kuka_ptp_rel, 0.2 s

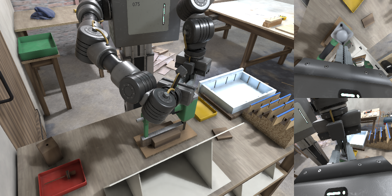R joints 88 10 -108 44 -8 95 -113, 584 -11 308, -64 75 -17, 76 65 0, 20. L joints 121 -5 -125 79 -58 37 -57, 563 15 266, 0 0 -100, 79 61 0, 3. Torso joints 756. Base. Camera 1093 -322 687, -75 25 -61, 31 95 1

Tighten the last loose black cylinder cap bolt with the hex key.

R: PTP_REL {A1 0.01, A2 0.13, A3 0.04, A4 0.41, A5 0.00, A6 -0.30, A7 -0.01}
L: GRIP(0.0)
